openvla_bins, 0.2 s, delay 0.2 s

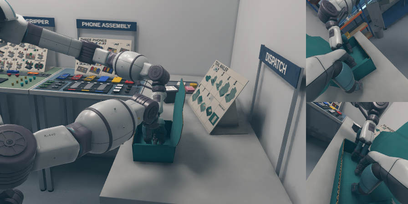R 4 179 1138, 3 92 39, 43 -36 83, 36, tips 22 30 153, 30 86 154, 6 86 154. L 6 125 1273, 2 93 36, 4 -36 93, 36, tips 21 -30 153, 30 -86 155, 6 -86 154. Base. Camera 1447, 4 -93 -36

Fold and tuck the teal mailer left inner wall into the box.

128 128 128 128 128 128 74 128 128 128 128 128 128 128 128 128 128 128 128 128 128 128 77 128 128 128 128 128 128 128 128 128 128 128 128
